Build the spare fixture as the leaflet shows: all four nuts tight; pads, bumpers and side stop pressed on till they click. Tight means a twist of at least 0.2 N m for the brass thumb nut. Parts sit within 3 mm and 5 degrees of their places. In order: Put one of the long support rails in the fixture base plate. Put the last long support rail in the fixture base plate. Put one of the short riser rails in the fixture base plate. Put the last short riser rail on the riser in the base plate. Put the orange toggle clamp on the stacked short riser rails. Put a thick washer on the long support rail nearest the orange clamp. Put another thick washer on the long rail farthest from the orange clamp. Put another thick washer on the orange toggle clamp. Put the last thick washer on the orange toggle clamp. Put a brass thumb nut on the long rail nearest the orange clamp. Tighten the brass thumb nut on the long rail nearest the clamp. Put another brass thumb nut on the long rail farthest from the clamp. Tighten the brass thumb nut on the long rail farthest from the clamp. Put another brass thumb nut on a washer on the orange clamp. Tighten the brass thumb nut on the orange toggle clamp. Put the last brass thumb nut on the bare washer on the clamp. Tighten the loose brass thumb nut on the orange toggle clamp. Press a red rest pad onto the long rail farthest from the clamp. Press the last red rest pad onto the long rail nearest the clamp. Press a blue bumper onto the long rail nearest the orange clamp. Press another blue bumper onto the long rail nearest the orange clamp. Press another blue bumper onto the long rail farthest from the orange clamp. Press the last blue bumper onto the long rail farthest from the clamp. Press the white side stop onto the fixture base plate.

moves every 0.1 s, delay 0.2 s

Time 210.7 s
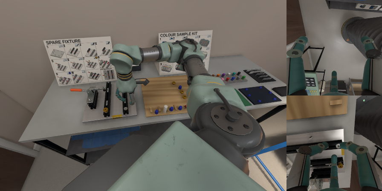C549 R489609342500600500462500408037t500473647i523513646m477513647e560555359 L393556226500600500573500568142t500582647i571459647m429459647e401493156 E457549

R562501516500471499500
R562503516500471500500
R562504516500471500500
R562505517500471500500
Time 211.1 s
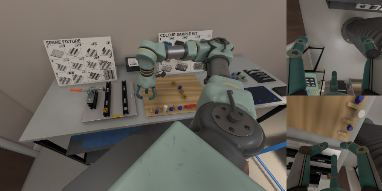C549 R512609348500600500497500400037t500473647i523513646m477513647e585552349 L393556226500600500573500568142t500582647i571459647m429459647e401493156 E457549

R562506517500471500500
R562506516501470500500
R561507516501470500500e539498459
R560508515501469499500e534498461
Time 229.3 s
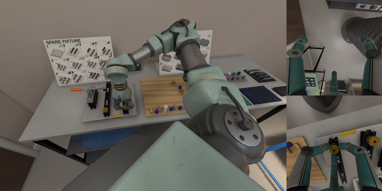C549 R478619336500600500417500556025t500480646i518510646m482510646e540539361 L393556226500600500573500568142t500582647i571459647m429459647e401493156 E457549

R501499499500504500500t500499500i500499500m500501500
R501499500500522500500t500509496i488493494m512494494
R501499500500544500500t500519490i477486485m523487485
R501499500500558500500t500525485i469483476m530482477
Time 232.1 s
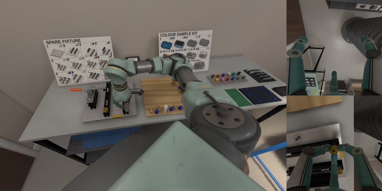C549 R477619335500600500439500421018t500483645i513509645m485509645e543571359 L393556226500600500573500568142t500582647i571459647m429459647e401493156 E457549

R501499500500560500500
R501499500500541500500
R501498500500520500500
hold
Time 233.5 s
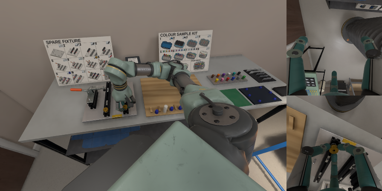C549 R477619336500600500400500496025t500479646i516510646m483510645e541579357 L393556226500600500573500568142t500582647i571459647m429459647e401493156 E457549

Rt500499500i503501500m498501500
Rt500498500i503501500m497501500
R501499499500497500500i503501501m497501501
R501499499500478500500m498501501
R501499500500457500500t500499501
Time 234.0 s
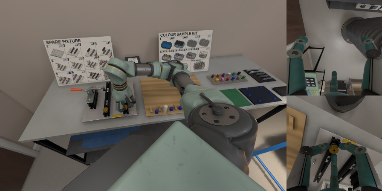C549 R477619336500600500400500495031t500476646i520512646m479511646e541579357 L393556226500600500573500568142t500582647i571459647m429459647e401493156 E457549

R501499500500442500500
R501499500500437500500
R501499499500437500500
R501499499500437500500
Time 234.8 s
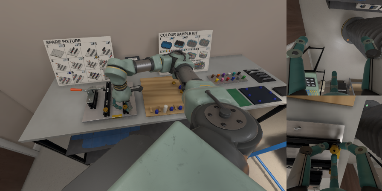C549 R477619336500600500492500400033t500475647i521512647m479512646e543566360 L393556226500600500573500568142t500582647i571459647m429459647e401493156 E457549

R501498500500437500500
R501499500500437500500
R502499499500437500500
R502499499500437500500
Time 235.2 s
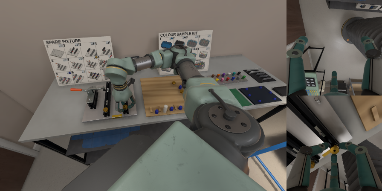C549 R477619336500600500566500425033t500475647i521512647m479512646e543560361 L393556226500600500573500568142t500582647i571459647m429459647e401493156 E457549

R501499499500436500500
R501499500499436500500
R501498500499436500500
R501498500500437500500
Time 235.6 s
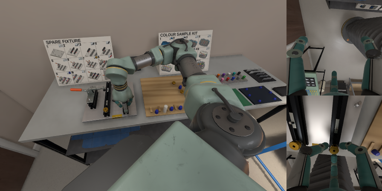C549 R477619335500600500599500486033t500475647i521512647m479512646e542556362 L393556226500600500573500568142t500582647i571459647m429459647e401493156 E457549

R501498500500437501500
R501499499500437501500
R501499499500437500500
R501499499500436500500
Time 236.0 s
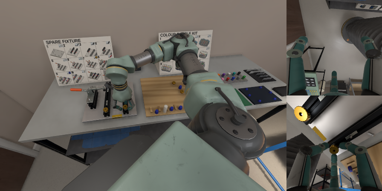C549 R478619335500600500572500569033t500475647i521512647m479512646e542549362 L393556226500600500573500568142t500582647i571459647m429459647e401493156 E457549

R500499499500436500500
R500499499500437500500
R500499499500437500500
R501498500500437500500
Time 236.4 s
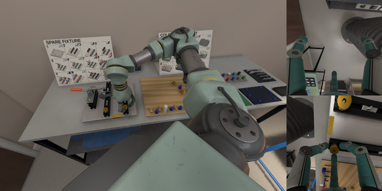C549 R478619335500600500510500599033t500475647i521512647m479512646e541545362 L393556226500600500573500568142t500582647i571459647m429459647e401493156 E457549

R501498500500436500500
R501499500500440500500
R501499499500459500500
R501499499500480500500
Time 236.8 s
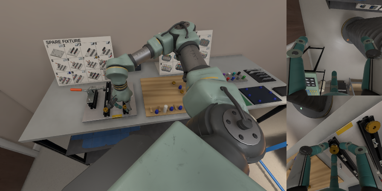C549 R478619335500600500429500570033t500475647i521512647m479512646e540540361 L393556226500600500573500568142t500582647i571459647m429459647e401493156 E457549

hold
hold
hold
Rt500506500i495497500m504498500
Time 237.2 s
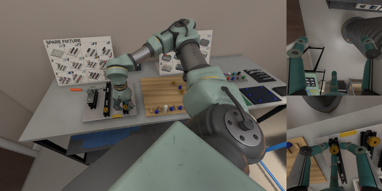C549 R478619335500600500417500556033t500475647i521512647m479512646e539539361 L393556226500600500573500568142t500582647i571459647m429459647e401493156 E457549

hold
Rt500506500i495497500m504498500
Rt500506500i495497500m504498500
Rt500504500i499500500m504498500
Rt500502499i497498499m501499500
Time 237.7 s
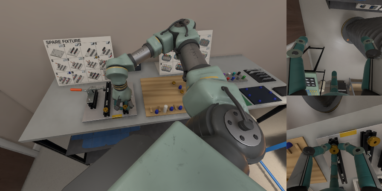C549 R478619335500600500418500557023t500481647i517510647m483510647e539539361 L393556226500600500573500568142t500582647i571459647m429459647e401493156 E457549

Rt500511494i485491492m513492493
Rt500519489i476486484m523487485
R501499500500512500500t500520490i476486484m523487485
R501498500500533500500t500519490
R501498500500552500500m521486486
R501498500500561500500
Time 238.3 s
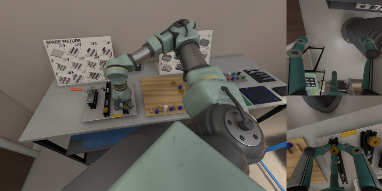C549 R478619335500600500420500560019t500483646i515509646m485510646e539539361 L393556226500600500573500568142t500582647i571459647m429459647e401493156 E457549

R501498500500563500500t500520489i476485483m522485485
R501498500500564500500t500522487i473483480m525483482
R501498499501564500500t500525485i470482477m527482479
R501499499501564500500i469482476m528481478
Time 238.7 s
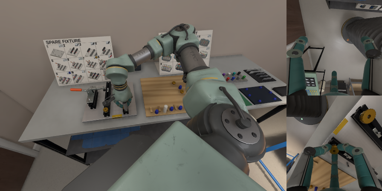C549 R478619335500600499477501597019t500483646i515509646m485510646e541543361 L393556226500600500573500568142t500582647i571459647m429459647e401493156 E457549

R501499499500563500500t500526484
R502498499500563500500i469481476
R502498499500564500500
R502498499500564500500
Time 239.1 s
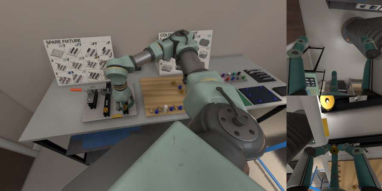C549 R477619335500600500555500584018t500484646i514509646m486510646e542548362 L393556226500600500573500568142t500582647i571459647m429459647e401493156 E457549

R501498499500564500500
R501498499500563500500
R501498499500563500500
R501498499500564500500t500525485m527480478
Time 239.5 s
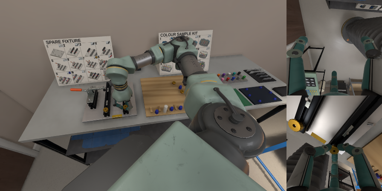C549 R478619335500600500600500508018t500484646i515509646m486510646e543555361 L393556226500600500573500568142t500582647i571459647m429459647e401493156 E457549

R501498499500564500500
R501498499500564500500
R501498499500563500500
R501498499500563500500
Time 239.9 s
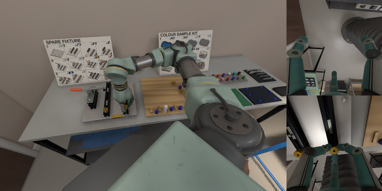C549 R478619335500600500575500434018t500483646i514509646m486510646e543561361 L393556226500600500573500568142t500582647i571459647m429459647e401493156 E457549

R501499499500563499500
R500499499500564499500
R500499499500564500500
R500499499500564500500i471480476m527479478
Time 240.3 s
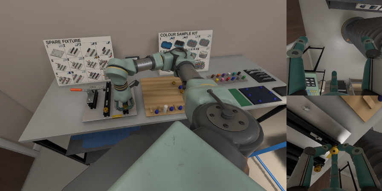C549 R478619335500600500505500400018t500483646i514509646m485510646e543567360 L393556226500600500573500568142t500582647i571459647m429459647e401493156 E457549

R500498499500563500500
R500498499500563500500
R500499499500563500500
R501499499500564500500
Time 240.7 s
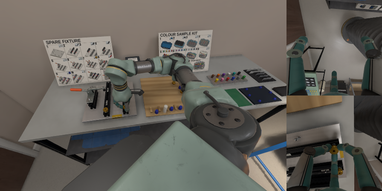C549 R477619335500600500431500427018t500483646i514509646m485509646e542573359 L393556226500600500573500568142t500582647i571459647m429459647e401493156 E457549

R501499499500552500500
R501499499500530500500
Rt500524487i473482480m524481481
Rt500519490i479485486m518484486
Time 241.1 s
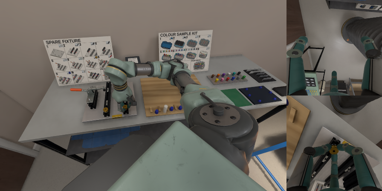C549 R478619335500600500401500486018t500483646i514509646m485509646e542578357 L393556226500600500573500568142t500582647i571459647m429459647e401493156 E457549

hold
hold
Rt500510495i489492494m510491494
Rt500501500i499500500m501500500
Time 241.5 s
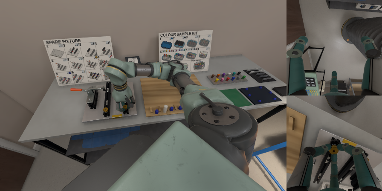C549 R478619335500600500400500496018t500483646i514509646m485509646e541579357 L393556226500600500573500568142t500582647i571459647m429459647e401493156 E457549

Rt500499500i501501500m499501500
Rt500498500i502501500m498501500
R501499500t500497499i503501499m498501499
Rt500495500i505503500m496502500
Ri505502500m495502500
Rm497501501
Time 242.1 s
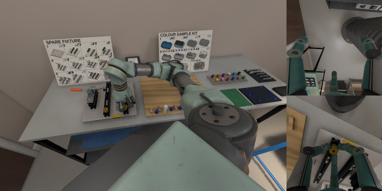C549 R478619335500600500400500495026t500479646i517510646m482511646e541579357 L393556226500600500573500568142t500582647i571459647m429459647e401493156 E457549

hold
hold
R501499500500488500500
R501499500500467500500
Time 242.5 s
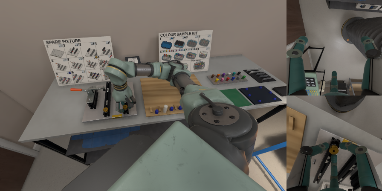C549 R478619335500600500400500495034t500476647i521512646m478512647e541579357 L393556226500600500573500568142t500582647i571459647m429459647e401493156 E457549

R501498500500449500500
R501498499500439500500
R501499499500437501500
R501499499500437501500
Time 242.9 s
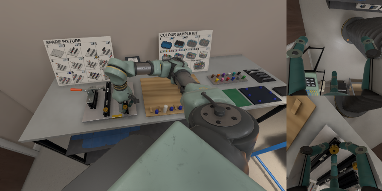C549 R478619336501600500416500445034t500475647i521512646m478512647e542574359 L393556226500600500573500568142t500582647i571459647m429459647e401493156 E457549

R501499500500437500500
R501498500500437500500
R501498500500437500500
R501498499500437500500
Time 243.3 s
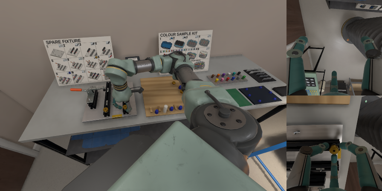C549 R477619336500600500482500402034t500475647i521512646m478512647e543567360 L393556226500600500573500568142t500582647i571459647m429459647e401493156 E457549

R501499499500436501500
R501499500500436501500
R501499500500437500500
R501498500500437500500
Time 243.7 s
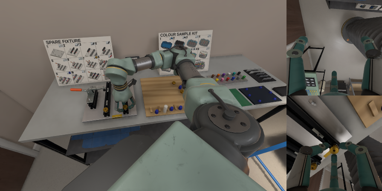C549 R477619335500600500550500413034t500475647i521512646m478512647e543562361 L393556226500600500573500568142t500582647i571459647m429459647e401493156 E457549

R501498499500437500500
R501499499500437500500
R501499499500437500500
R501499500500436500500
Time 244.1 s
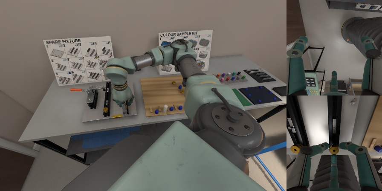C549 R477619335500600500597500476034t500475647i521512646m478512647e543556361 L393556226500600500573500568142t500582647i571459647m429459647e401493156 E457549

R501499500500436500500
R501499499500437500500
R501499499500437500500
R501498499500437500500
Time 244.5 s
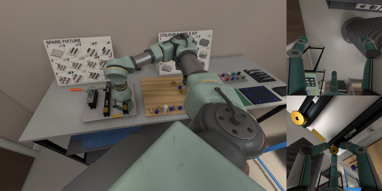C549 R478619335500600500579500561034t500475647i521512646m478512647e542550362 L393556226500600500573500568142t500582647i571459647m429459647e401493156 E457549

R501498499499436500500
R501499499499436500500
R501499500500437500500
R501499500500437501500
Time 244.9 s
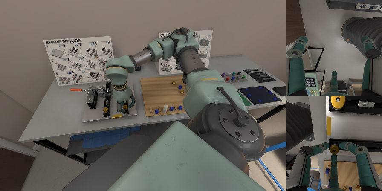C549 R478619335500600500521500598034t500475647i521512646m478512647e541546362 L393556226500600500573500568142t500582647i571459647m429459647e401493156 E457549

R501499500500437500500
R501499499500436500500
R501499499500448500500
R501499499500470500500
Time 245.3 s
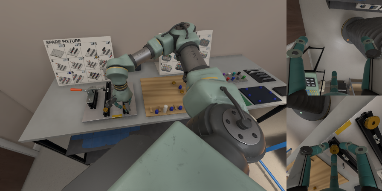C549 R478619335500600500436500577034t500475647i521512646m478512647e540540361 L393556226500600500573500568142t500582647i571459647m429459647e401493156 E457549

hold
R501498500500498500500
hold
hold
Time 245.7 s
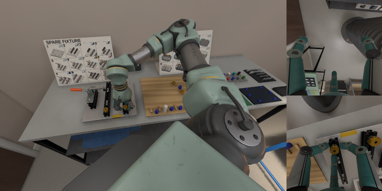C549 R478619335500600500418500557034t500475647i521512646m478512647e539539361 L393556226500600500573500568142t500582647i571459647m429459647e401493156 E457549

R501499499
Rt500506500i496498500m505498500
hold
Rt500506500i496498500m505498500
Rt500506500i496498500m505497500
Rt500501500i496498500m505497500
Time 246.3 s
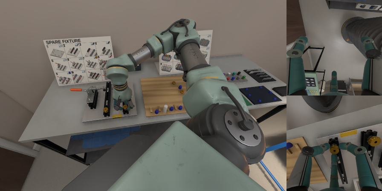C549 R478619335500600500418500557025t500481647i519511647m482511647e540539361 L393556226500600500573500568142t500582647i571459647m429459647e401493156 E457549

Rt500505497i494497497m506496497
Rt500515492i482490490m518489489
Rt500525486i472484480m528484479
R501499499500512500500t500527484i469482477m531482476
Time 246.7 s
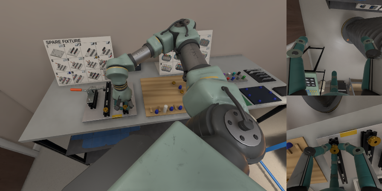C549 R478619335500600500418500557021t500482647i517510647m484509647e540539361 L393556226500600500573500568142t500582647i571459647m429459647e401493156 E457549

R500498500500533500500
R500498500500552500500t500525485i470485478
R500498500500561501500m529480476
R500499500501563501500i469487478
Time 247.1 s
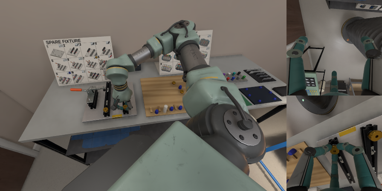C549 R478619335500600500434501575018t500484646i516506646m486510646e540540361 L393556226500600500573500568142t500582647i571459647m429459647e401493156 E457549

R500499500500564500500
R501498500500564500500
R501498500500564500500i469488479
R501498500500563500500
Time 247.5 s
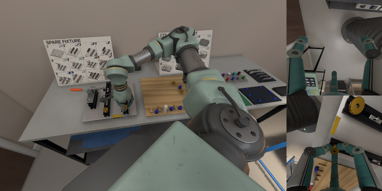C549 R477620335500600500508500600018t500484646i516506645m485510646e541545362 L393556226500600500573500568142t500582647i571459647m429459647e401493156 E457549

R501498500500563500500
R501498500500564500500e500510500
R501498499501564500500
R501498499501564500500i469489479m529479476
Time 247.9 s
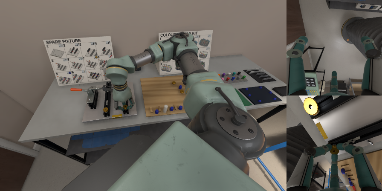C549 R477619335500600500583500555018t500484646i516507645m485509646e542551362 L393556226500600500573500568142t500582647i571459647m429459647e401493156 E457549

R501498499500563500500
R501499499500563500500
R501499499500563500500
R501499498500564500500
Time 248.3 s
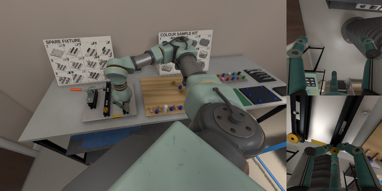C549 R477619335500600500599500488018t500484646i515508645m485509646e542554361 L393556226500600500573500568142t500582647i571459647m429459647e401493156 E457549

R501499498500564500500
R501499498500563500500
R501499498500563500500
R501498498500563500500
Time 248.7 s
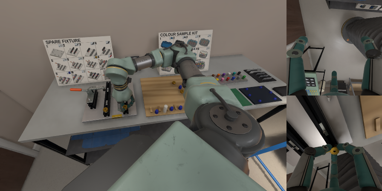C549 R477619336500600500560500420018t500484646i515508645m485509646e543560361 L393556226500600500573500568142t500582647i571459647m429459647e401493155 E457549

R501498498500563500500
R500499498500563500500
R500499499500564500500
R500499499500564500500
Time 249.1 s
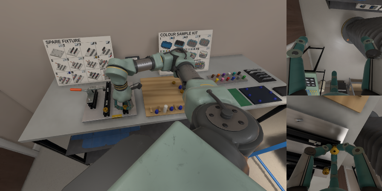C549 R478619336500600500475500403018t500484646i515508645m484508646e543567360 L393556226500600500573500568142t500582647i571459647m429459647e401493156 E457549

R499498499500563500500
R499498499500563500500
R499499499500563500500i469489479
R499499499500552500500
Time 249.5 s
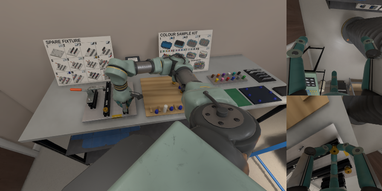C549 R478619336500600500413500451018t500484646i515508645m484508646e542574359 L393556226500600500573500568142t500582647i571459647m429459647e401493156 E457549

R499498500500530500500
Rm531481475
R500498501500502501500
hold
